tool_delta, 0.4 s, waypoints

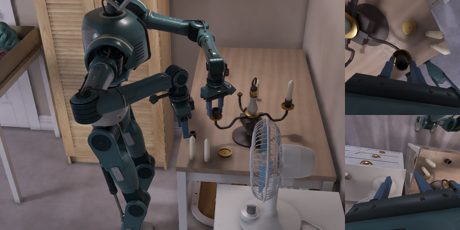R 8 858 1236, 9 100 1, -22 1 98, 60. L 140 963 1507, 0 100 0, -87 0 -50, 42. Base. Camera 1940, -2 54 84, 100 3 0

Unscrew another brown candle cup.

L500500500500500500492 B500500500
